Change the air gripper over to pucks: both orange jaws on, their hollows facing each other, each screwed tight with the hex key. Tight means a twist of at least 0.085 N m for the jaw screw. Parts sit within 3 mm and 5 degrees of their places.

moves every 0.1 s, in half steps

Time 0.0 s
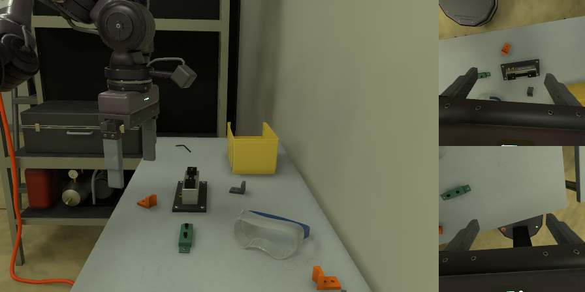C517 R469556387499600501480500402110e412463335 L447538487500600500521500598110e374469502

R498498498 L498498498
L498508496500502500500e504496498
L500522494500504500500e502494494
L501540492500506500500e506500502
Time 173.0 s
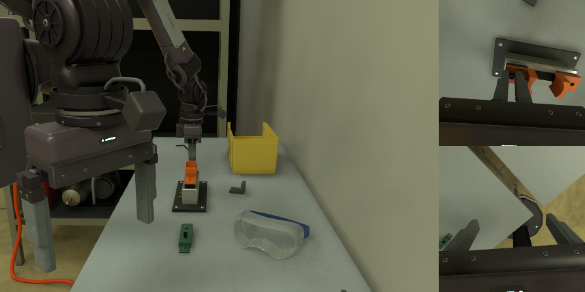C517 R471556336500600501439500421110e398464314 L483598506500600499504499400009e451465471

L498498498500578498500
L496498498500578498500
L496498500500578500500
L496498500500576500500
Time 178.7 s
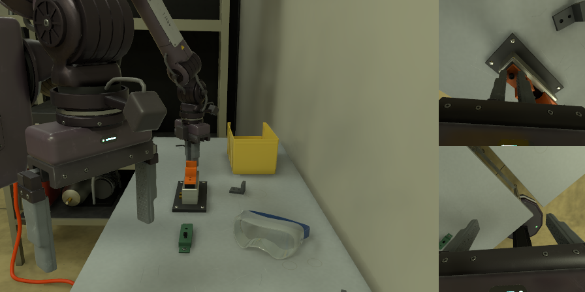C517 R471556336500600501439500421110e398464314 L483598507501600499570499428016e446466475

L498498500500442500500
L498498500500454500500
L496498500500478500500
hold
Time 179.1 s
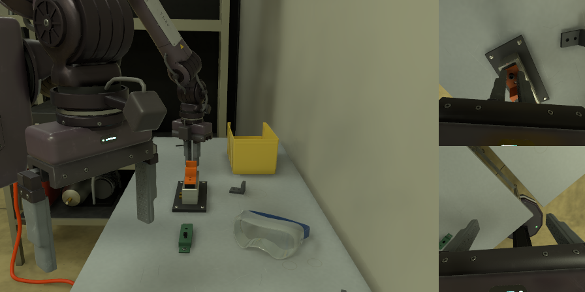C517 R472556336500600501439500421110e398464314 L483598507501600499586499449016e443467477

L498500498
hold
hold
L496498500
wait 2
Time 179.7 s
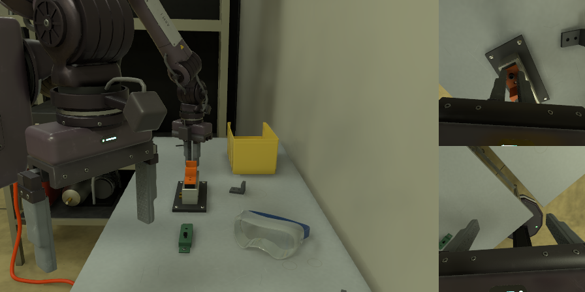C517 R471556336500600501439500421110e398464314 L483598507501600499586499449016e443467477

hold
L498498500500500500497
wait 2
L498498498500500500497
hold
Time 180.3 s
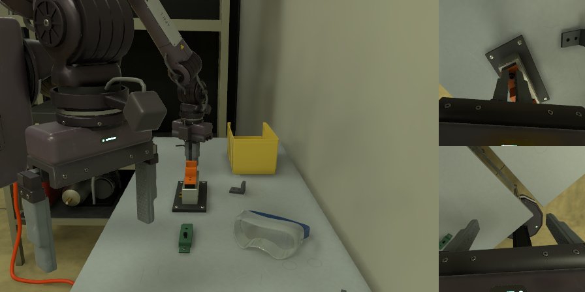C517 R472556336500600501439500421110e398464314 L483598507500600499586499449010e443467477

L498498498500500500497
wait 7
L498498500
hold
hold
hold
hold
hold
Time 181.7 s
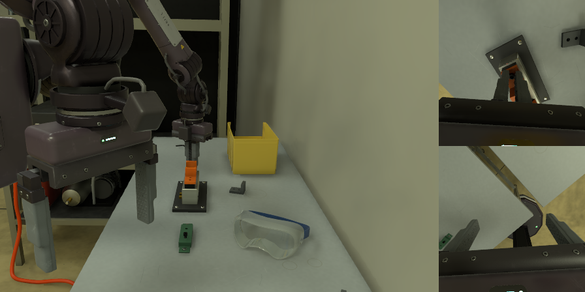C517 R471556336500600501439500421110e398464314 L482598507500600499586500449009e443467477

hold
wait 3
L498498500500518498500
L498498500500550498500
L498498498500572500500
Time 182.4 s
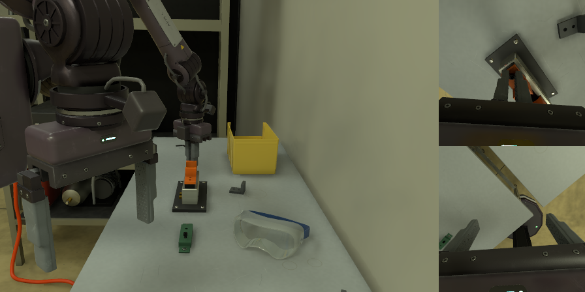C517 R471556336500600501439500421110e398464314 L483598507501600499571499429009e445466476

L498498498500578500500
L498498498500576498500
L498498498500576498500
L498498498500578498500
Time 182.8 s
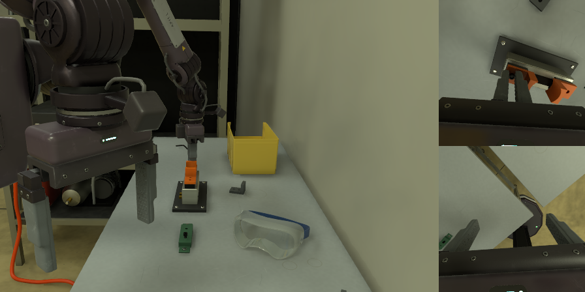C517 R471556336500600501439500421110e398464314 L483598507501600499519499402009e450465472

L498498498500578500500
L496498498500578500500
L498498498500578498500
L496498498500578498500
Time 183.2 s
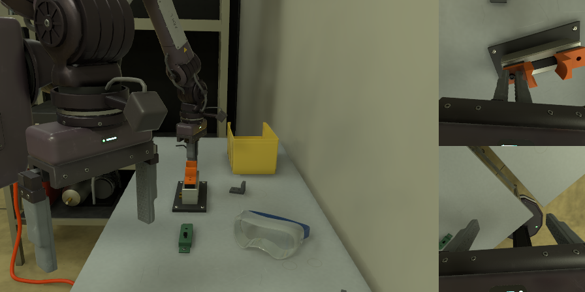C517 R472556336500600501439500421110e398464314 L483598506500600499460499408009e456465468

L496498500500578500500
L496500500500578500500
L498500500500576498500
L498498500500576498500
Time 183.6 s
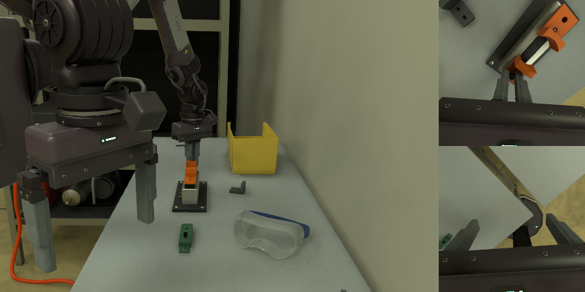C517 R471556336500600501439500421110e398464314 L482598506500600499415500447009e462466464

L498498500500578500500
L498498500500578500500
L498498500500578498500
L498498500500578498500
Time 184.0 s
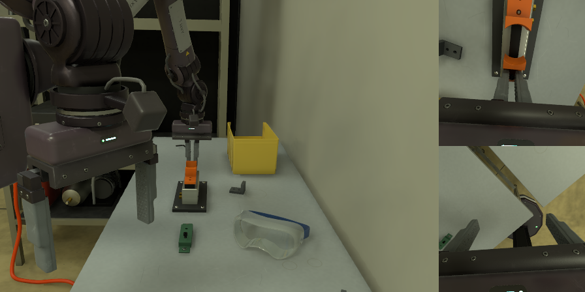C517 R471556336500600501439500421110e398464314 L482598506500600499400500504009e467468460

L498498500502578500500
L498498500502576500500
L498498500500558498500
L498498500498528498500
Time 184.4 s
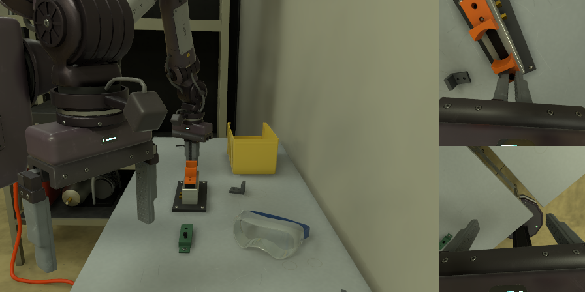C517 R472556336500600501439500421110e398464314 L482598506500600499412500548009e472470457

L498498500500508500500
hold
hold
L498498500500500500507
hold
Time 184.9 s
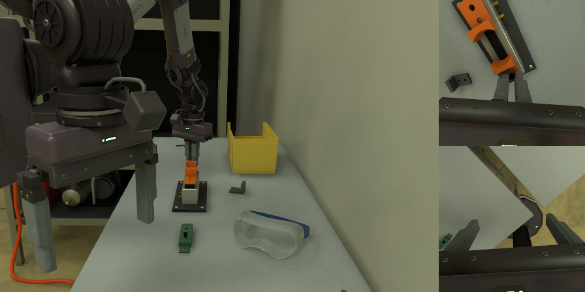C517 R472556336500600501439500421110e398464314 L482598506500600499414500552009e472470457

hold
hold
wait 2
L496498498
hold
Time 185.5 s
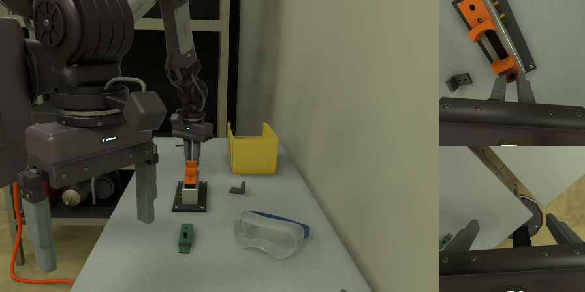C517 R471556336500600501439500421110e398464314 L482598506500600499414500552016e472470457

hold
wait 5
L498498500500486500500
L498498500500462500500
L498498500500446500500
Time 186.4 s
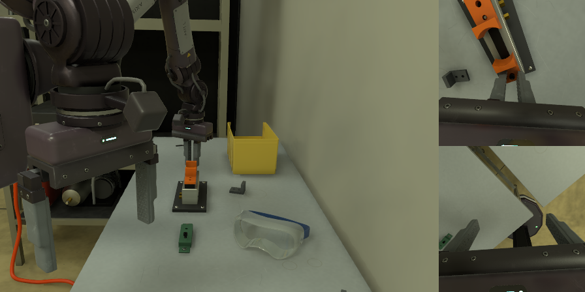C517 R472556336500600501439500421110e398464314 L482598506500600499408500539016e471469457

L496498500500440500500
L496498498500438500500
L498498498500440500500
L498498500500440500500
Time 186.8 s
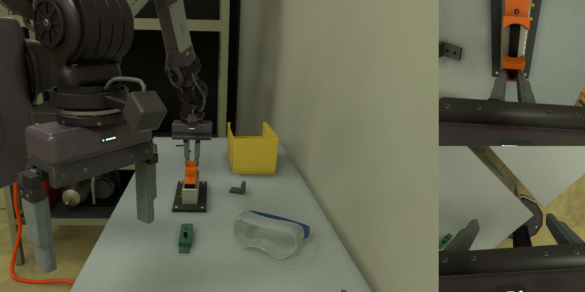C517 R471556336500600501439500421110e398464314 L482598506500600499400500494016e467467460

L498498500500440500500
L496498500500440500500
L496498500500440500500
L498498500500442500500
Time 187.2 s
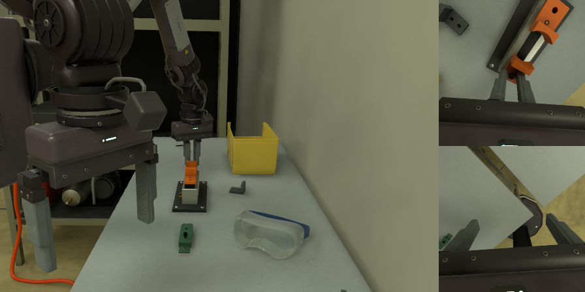C517 R472556336500600501439500421110e398464314 L482598506500600499414499449016e463466463

L498498500500442500500
L498498500500440500500
L498498498500440500500
L498498498500440500500
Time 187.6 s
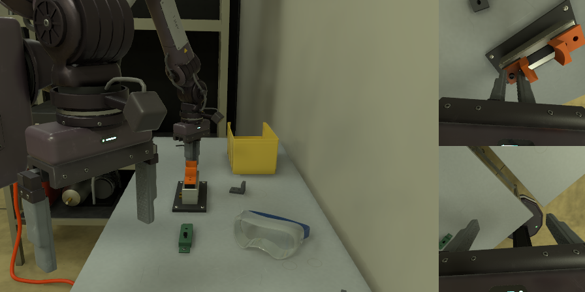C517 R472556336500600501439500421110e398464314 L482598506500600499441499419016e458465466

L498498500500440500500
L498500500500440500500
L498500500500440500500
L496498500500442500500
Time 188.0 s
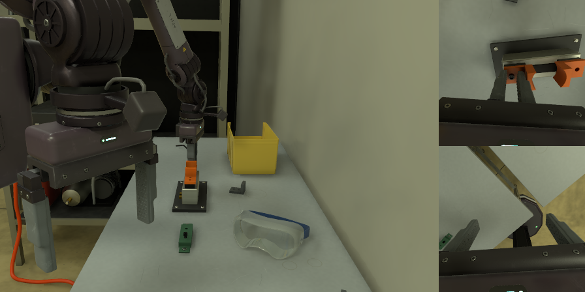C517 R472556336500600501439500421110e398464314 L483598506501600499489499401016e454465470

L496498500500442500500
L498498498500440500500
L498498498500440502500
L498498500500440502500
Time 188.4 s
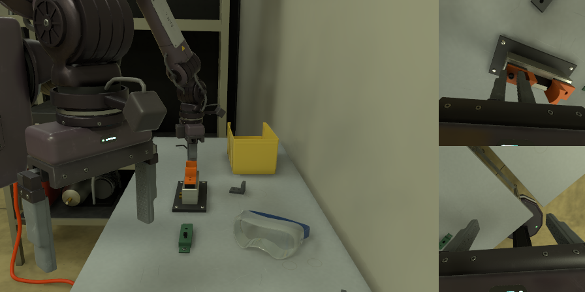C517 R471556336500600501439500421110e398464314 L483598506501600499529499404016e449465472

L498498500500440500500
L496498500500440500500
L496498500500440500500
L498498500500442500500
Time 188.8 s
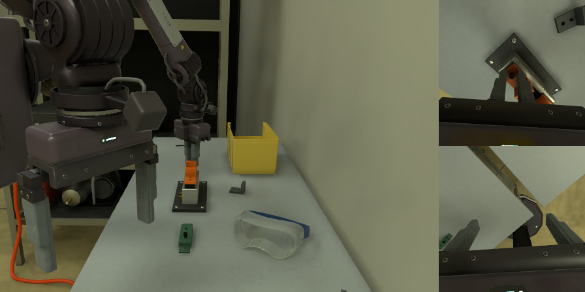C517 R472556336500600501439500421110e398464314 L482598507501600499573499432016e445466476

L498498500500454500500
hold
L498498498500496500500
hold
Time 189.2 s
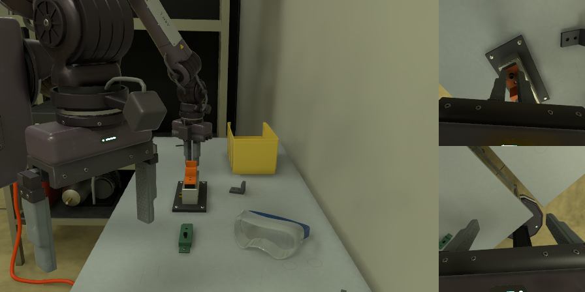C517 R472556336500600501439500421110e398464314 L483598507501600499586499449016e443467477

hold
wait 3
L496500500500500500497
hold
L498498500
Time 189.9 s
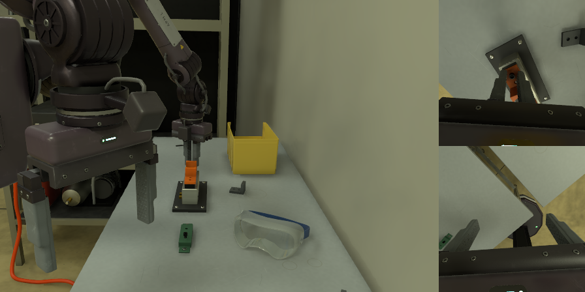C517 R472556336500600501439500421110e398464314 L482598507501600499586499449014e443467477

L498498500500500500497
hold
L498498500500500500497
hold
